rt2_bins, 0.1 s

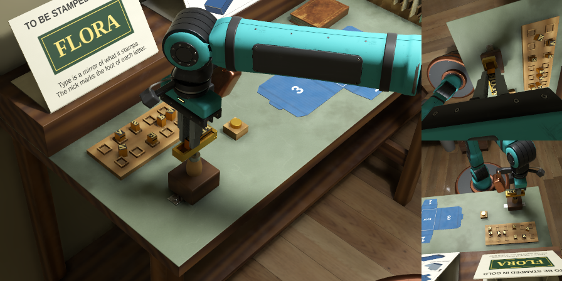R 614 83 148, 1 1 -100, 94 -34 0, 16. Base. Camera 218 947 1059, 27 -67 -69, -91 -41 3

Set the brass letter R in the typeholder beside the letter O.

0 128 128 128 128 128 128 186 128 128 128
